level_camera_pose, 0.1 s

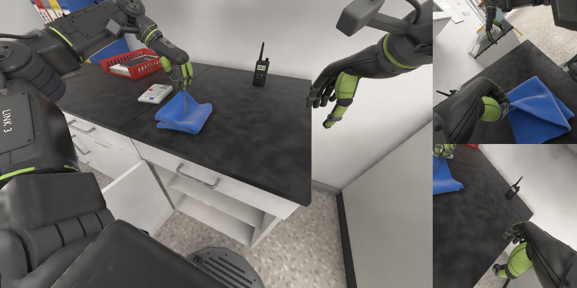R 235 180 282, -1 100 1, 5 -1 100, 62, tips 15 8 124, 21 85 126, 4 85 125, -13 86 122, -27 88 109. L -120 210 482, 9 100 -3, -96 10 26, 0, tips 15 -50 120, 20 -56 125, 4 -53 124, -13 -51 122, -28 -53 110. Camera 1195, 0 71 70, 100 0 0
R559545321499600501505499600062t500500500i500500500m500500500r500500500l500500500 L470552370509600497404510526000t500500500i500500500m500500500r500500500l500500500

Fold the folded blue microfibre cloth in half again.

L471552370509600497404509527000t503486493i500515494m500504498
